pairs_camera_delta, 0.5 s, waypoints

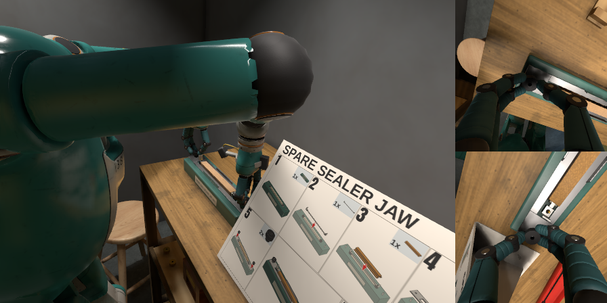R 46 123 711, -5 90 43, 43 -37 83, 15, tips 0 -16 145, 12 15 146, -12 16 146. L -106 -3 956, -5 90 42, 78 30 -55, 15, tips 0 17 145, 12 -16 146, -12 -15 146. Base. Camera 486, 5 -91 -42

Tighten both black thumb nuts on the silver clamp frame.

R: position x=-1 y=-1 z=+2 rotation rx=-3.0 ry=+57.2 rz=+26.6 grip=-15 thumb thumb_x=+0 thumb_y=+31 thumb_z=-18 index index_x=+0 index_y=-25 index_z=-12 middle middle_x=+0 middle_y=-24 middle_z=-11 | L: position x=-2 y=-1 z=+0 rotation rx=-3.1 ry=+59.6 rz=+27.9 grip=-15 thumb thumb_x=+0 thumb_y=-33 thumb_z=-21 index index_x=+0 index_y=+29 index_z=-15 middle middle_x=+0 middle_y=+28 middle_z=-14 | base forward=+0 left=+0 turn_left=+0.0
